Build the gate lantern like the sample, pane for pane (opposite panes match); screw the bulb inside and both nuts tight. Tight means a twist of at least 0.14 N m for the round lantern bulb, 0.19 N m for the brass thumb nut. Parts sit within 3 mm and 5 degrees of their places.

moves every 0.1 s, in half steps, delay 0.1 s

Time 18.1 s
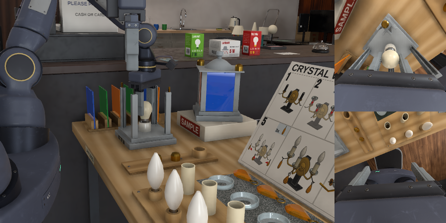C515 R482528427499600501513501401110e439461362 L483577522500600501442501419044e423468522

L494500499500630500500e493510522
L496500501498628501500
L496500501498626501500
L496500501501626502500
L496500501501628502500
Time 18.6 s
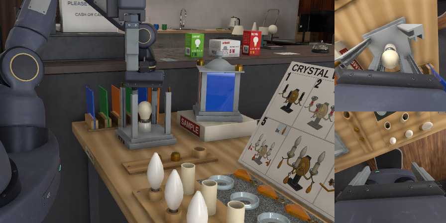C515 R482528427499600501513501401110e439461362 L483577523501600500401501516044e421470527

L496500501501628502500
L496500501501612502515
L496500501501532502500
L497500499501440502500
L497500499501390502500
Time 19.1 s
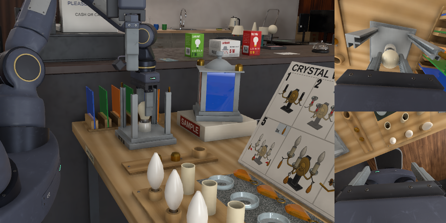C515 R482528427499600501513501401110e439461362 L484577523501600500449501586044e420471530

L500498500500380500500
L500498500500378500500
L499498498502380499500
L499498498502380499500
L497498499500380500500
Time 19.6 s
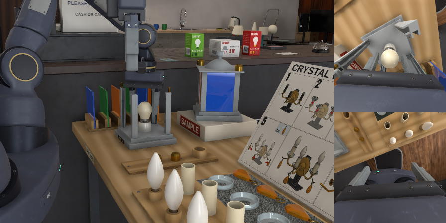C515 R482528427499600500513501401110e439461362 L483577523500600500400500502059e422469526

L497498499500380500500
L499498498500380500500
L499498498500382500500
L499498498500382500500
L497498499500380500500e503498493
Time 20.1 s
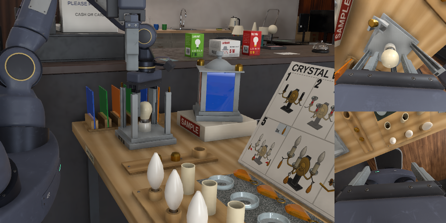C515 R482528427499600501513501401110e439461362 L482577522500600501449501414059e423467522

L497498499502378499500
L497500499502380499500
L499500498500382500500
L499498498500382500500
L499498498500380500500
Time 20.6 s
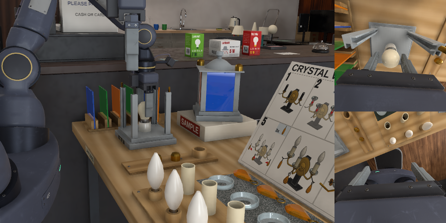C515 R482528427499600501513501401110e439461362 L482577522499600501550501413059e424466519

L498498497500380500500
L497500499500382500500
L499498498502378499500
L499498498502378499480
L499498498502378499500
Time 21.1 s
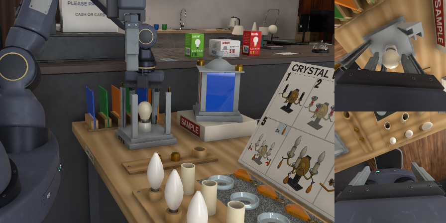C515 R482528427499600501513501401110e439461362 L483577522499600500600501501059e426465515

L498500501500390500500
L499498498500430500500
L496498498500472500500
hold
hold
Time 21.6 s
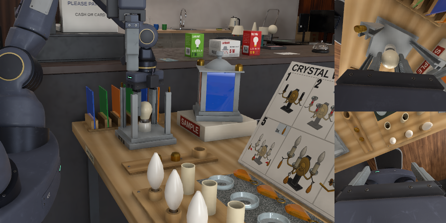C515 R482528427499600501513501401110e439461362 L484577522499600500572501569044e427464512

hold
hold
L496500498500550500500
L496500498500600500500
L496500498500624500500
L496500498500628500500
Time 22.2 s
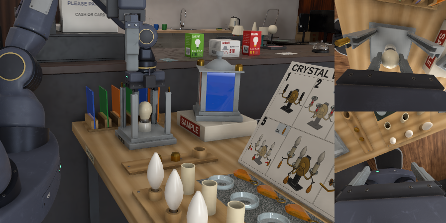C515 R482528427499600501513501401110e439461362 L484577522499600500594501533044e427464514

L496500498498626501500e493508522
L496500498498626501500
L496500498498630501500
L496500498501630502500
L494500499501630502500
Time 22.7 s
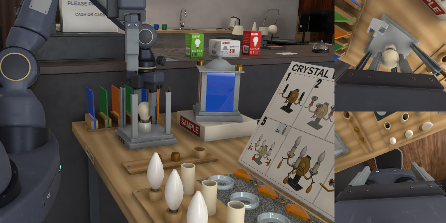C515 R482528427499600501513501401110e439461362 L483578522499600500572501431044e425466518

L494500499500628500500
L494500499501628502500
L494500499501628502500
L494500499499630503500
L494500499501628502500
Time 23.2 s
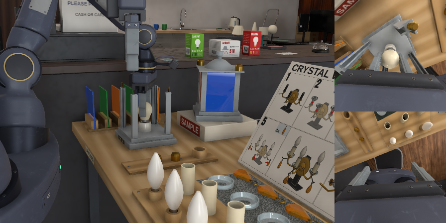C515 R482528427499600501513501401110e439461362 L483578522500600501459501409044e424468522

L494500499501626502500
L496500501498626501500
L494500499498630501500e493512522
L494500499500630500500
L496500501501630502500
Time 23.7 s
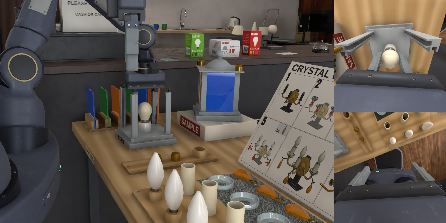C515 R482528427499600501513501401110e439461362 L483578523501600500401501485044e422469525

L496500501501628502500
L496500501501626502500
L496500501501624502500
L496500501499630503500
L496500501501612502515
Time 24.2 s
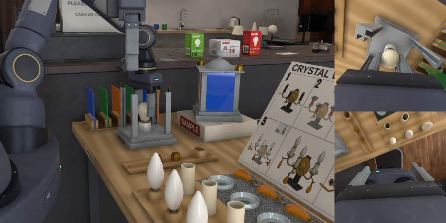C515 R482528427499600501513501401110e439461362 L484578523501600500442501582044e421471529

L496500501501532502500
L496500501501442502500
L496500501501392502500
L496500501500378500500
L499498498502378499500
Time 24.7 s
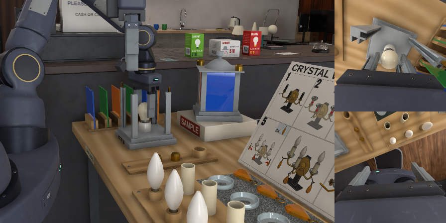C515 R482528427499600501513501401110e439461362 L483578523500600500430500571059e421471529

L499498498502380499500
L499498498500382500500
L499498498500380500500e506496494
L499498498501380502500
L499500498501378502500
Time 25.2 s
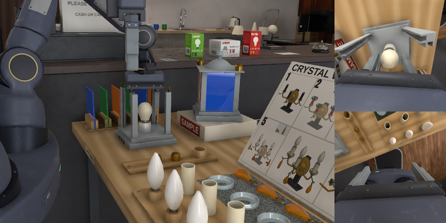C515 R482528427499600501513501401110e439461362 L482578523500600500407500463059e423469525

L499498498502382499500
L499498498502378499500
L497498499502380499500
L499498498500380500500
L499498498500380500500
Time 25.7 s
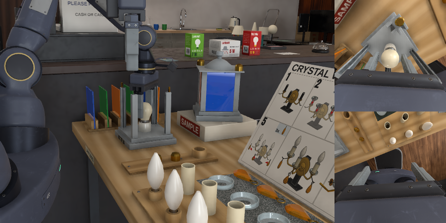C515 R482528427499600500513501401110e439461362 L482578522499600501486501401059e424467521

L499498498500378500500
L497498499502380499500
L499498498502378499500
L499498498502380499500
L499498498500380500500
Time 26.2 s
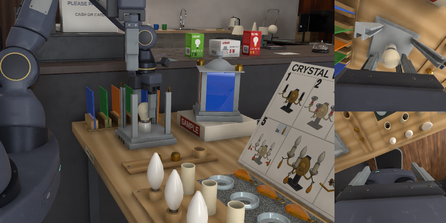C515 R482528427499600501513501401110e439461362 L483578521499600501573501432059e425466518

L497500499500382500500
L498500501502380499480
L499498498502380499500e503498491
L499498498502390499500
L497498499500430500500
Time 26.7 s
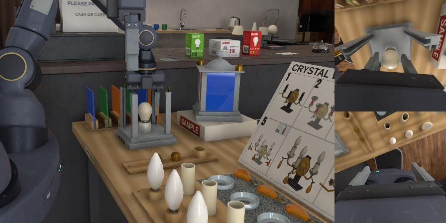C515 R482528427499600501513501401110e439461362 L483578522499600500595501530055e427465515

L497498499499470498500
hold
L496498498500500500500
hold
hold
L496498498500550500500
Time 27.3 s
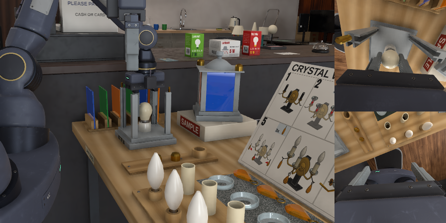C515 R482528427499600501513501401110e439461362 L484578522499600500586501550044e427465514

L496500498500600500500
L496500498500628500500
L496500498500628500500
L494500499500632500500
L494500499500630500500
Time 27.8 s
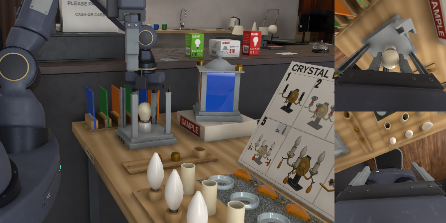C515 R482528427499600501513501401110e439461362 L483578522499600500594501466044e426466517

L494500499501628502500
L494500499501628502500
L494500499499630503500
L494500499499632503500
L494500499501628502500
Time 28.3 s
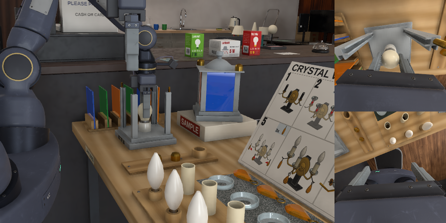C515 R482528427499600501513501401110e439461362 L483578522500600501509501400044e425467520

L494500499500624500500
L494500499500604500500
L494500499501584502500
L494500499501570502500
L494500499501568502500e496508515
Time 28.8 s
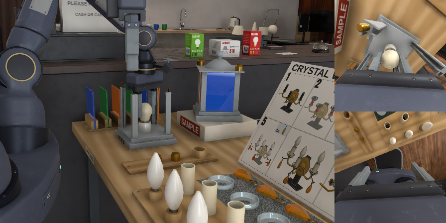C515 R482528427499600501513501401110e439461362 L483579522500600501424501435044e424468523

L494500499498566501500
L496500501498566501500
L494500499500566500500
L494500499501566502500
L496500501501566502500
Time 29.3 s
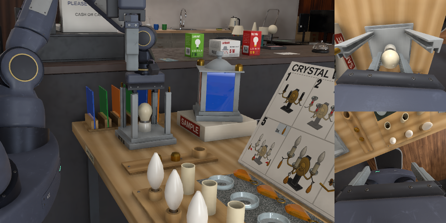C515 R482528427499600501513501401110e439461362 L483579523501600500402501479044e423470526

L496500501501568502500
L496500501499566503500
L494500499499562503500
L499498498500500500500
hold
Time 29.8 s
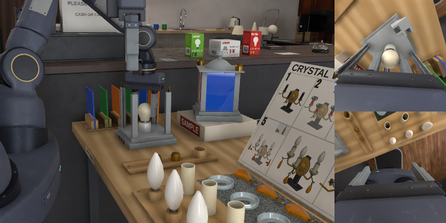C515 R482528427499600501513501401110e439461362 L483579523501600500405501531044e422471528

hold
hold
hold
L497498499500504500500
L497498499500528500500
L497498499500550500500
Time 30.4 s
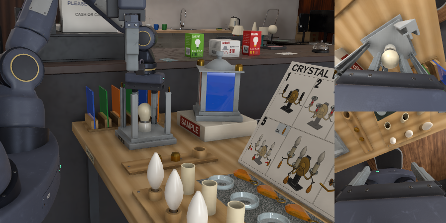C515 R482528427499600501513501401110e439461362 L483579523501600500403501525044e422471527

L497498499500540500500
hold
L499498498500506500500
hold
hold
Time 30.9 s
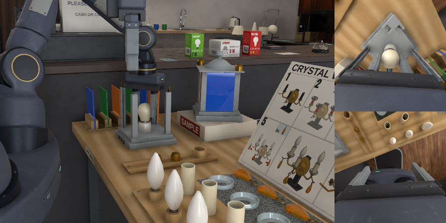C515 R482528427499600501513501401110e439461362 L483579523501600500409501541044e422471528

L499498498502502499515
hold
L499498498500502500500
hold
hold
hold
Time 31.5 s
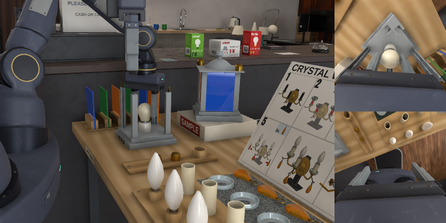C515 R482528427499600501513501401110e439461362 L483579523501600500409501541057e422471528

L497494499
L496470498
L499438498
L499402498
L497380499
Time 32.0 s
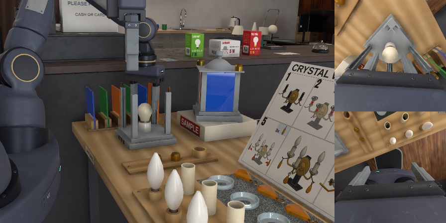C515 R482528427499600501513501401110e439461362 L483571523501600500409501541059e419469526

L484372506500494500500
L466384518500484500465
L434418537500466500500
L404454555498450501500
L390496562498444501500
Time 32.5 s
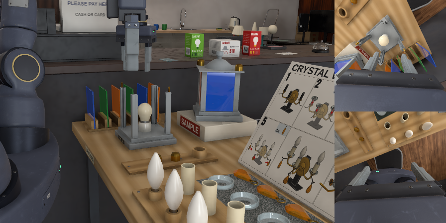C515 R482528427499600501513501401110e439461362 L474544528501600500403501526055e403461514

L391522564501446502500
L389536565501446502500
L391538564500446500500
L396538560500448500500
L407542555501454502500
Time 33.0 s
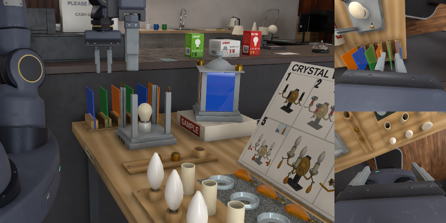C515 R482528427499600501513501401110e439461362 L446550545501600500403501478024e392458500

L434548537501468502500
L466548518500484500500
L489530505
L497512499
hold
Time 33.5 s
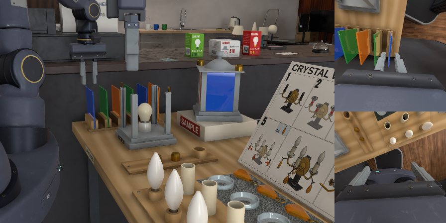C515 R482528427499600501513501401110e439461362 L435560552501600500409501459024e394458501

hold
L500524500
L501550502501500502500
L501562502
L501554502
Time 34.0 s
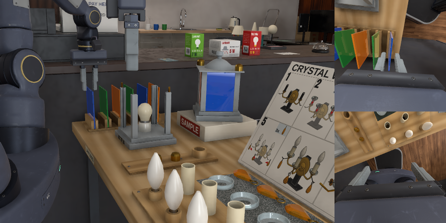C515 R482528427499600501513501401110e439461362 L435567552500600500409500459024e396458504

L499532498
hold
L499498498
L499498498502502499476
hold
L499498498500500500500
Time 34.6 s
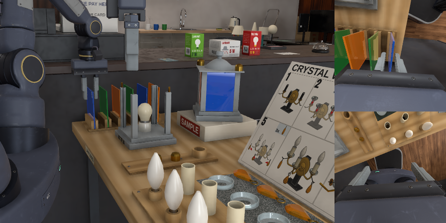C515 R482528427499600501513501401110e439461362 L436573552500600501408501460024e399460509

hold
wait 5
L497498499
hold
hold
L497470499
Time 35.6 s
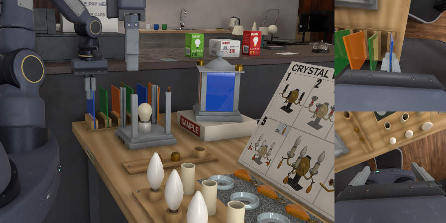C515 R482528427499600501513501401110e439461362 L436573552500600501409501459004e399460509

L497436499
L499398498500498500500
L504380492500492500500e471488435
L518374483500476500500
L532380472500458500500
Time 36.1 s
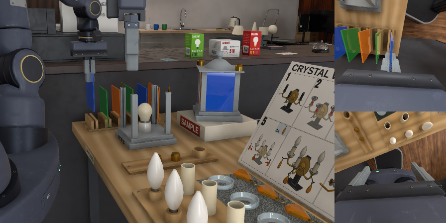C515 R482528427499600500513501401110e439461362 L436555552501600501410501457004e393457499

L551392458499440498500
L565410446499428498500
L582436433499420498500
L592462426500420500500
L601482420498420501500e525502537
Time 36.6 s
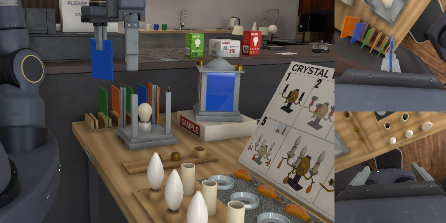C515 R482528427499600500513501401110e439461362 L449531541501600502443502418004e390457492

L601492420499422498500
L596496421499426498500
L595494422499430498500
L591496427499432498500
L588502431501434497500
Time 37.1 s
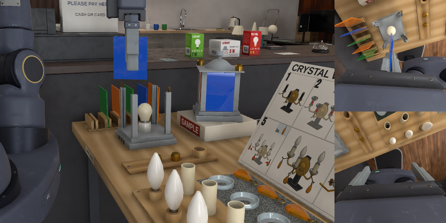C515 R482528427499600501513501401110e439461362 L474528520499600502506502400004e398459508

L562518449499452498500
L532534469499472498500
L508530487
hold
hold
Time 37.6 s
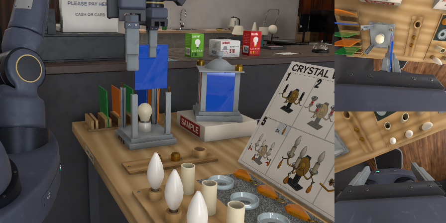C515 R482528427499600501513501401110e439461362 L488533509499600501541501409004e412467524

hold
L497498499
L497502499
L498504501
L498506501
L498506501
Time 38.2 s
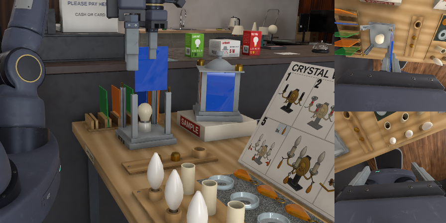C515 R482528427499600501513501401110e439461362 L488534509499600501541501409004e412467524

L499506498
L499506498
L498506497
L496506498
hold
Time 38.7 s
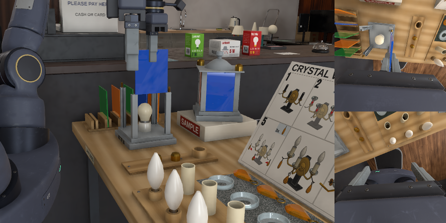C515 R482528427499600501513501401110e439461362 L488536509500600501541501409004e412467524

L497500499
hold
hold
L497514499
L497534499
L497558499
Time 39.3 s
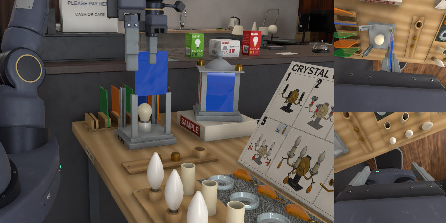C515 R482528427499600501513501401110e439461362 L488538509500600501541501409004e412467524

L497572499
L499582498498500501500
L499584498
L499578498e531528532
L497562499
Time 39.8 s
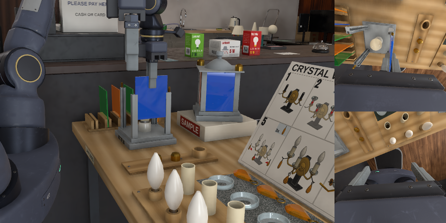C515 R482528427499600501513501401110e439461362 L488557509499600500541500409004e418471529

L497542499
L497526499500500500515
L497512499
hold
hold
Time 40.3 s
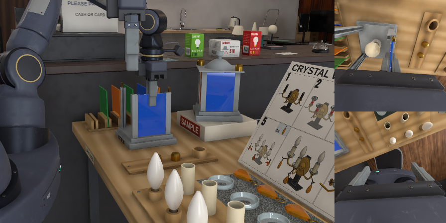C515 R482528427499600501513501401110e439461362 L488568509499600500541500409004e422475533

L497498499
L499498498
hold
hold
hold
L499470498
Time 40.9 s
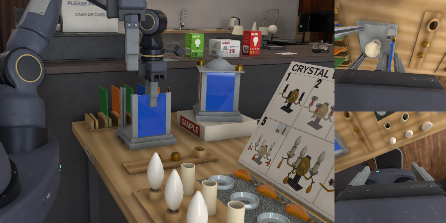C515 R482528427499600501513501401110e439461362 L488567509499600500541500409019e422475533

L498438501502498499500
L497406509502490499500
L498394526502480499505
L498412562500454500500
L495442597500430500500e474490491
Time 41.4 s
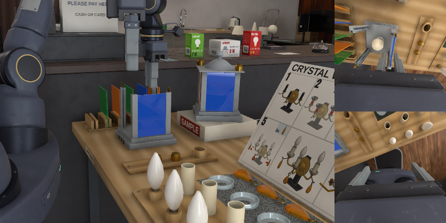C515 R482528427499600501513501401110e439461362 L488551511500600501547501412019e415469527

L494480620500416500500e488504508
L495508629500412500500
L495526629500412500500
L495528626502414499500
L494528624502414499500
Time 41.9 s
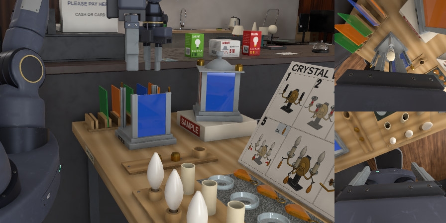C515 R482528427499600501513501401110e439461362 L488547540499600500593501462024e413470529

L497528620502416499500
L497530610500424500500e525538544
L496534599500432500500e523540542
L496540565502454499500e518532531
L498542530503478501500
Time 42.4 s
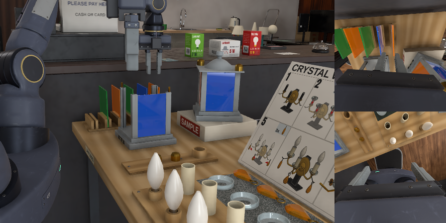C515 R482528427499600501513501401110e439461362 L488555570499600499595501532024e419478539

L499526506
L500510500502500499500
hold
hold
hold
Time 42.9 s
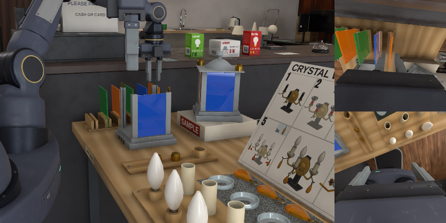C515 R482528427499600501513501401110e439461362 L488561575499600500591501541024e420481541

hold
L498496497
L499496496
hold
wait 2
L496522498
